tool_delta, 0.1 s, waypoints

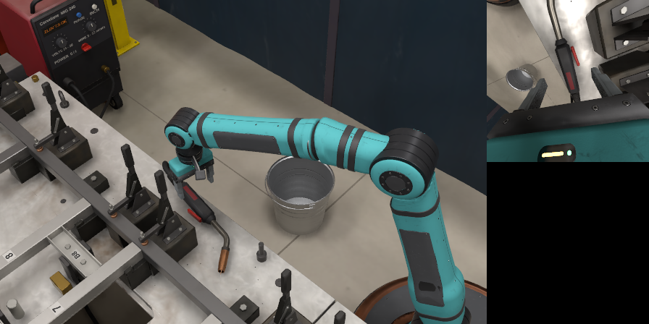R -196 1273 1074, 0 100 0, -82 0 -57, 86. Camera 2146, -4 74 67, 100 5 0

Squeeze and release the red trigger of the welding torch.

R500500519500500500500
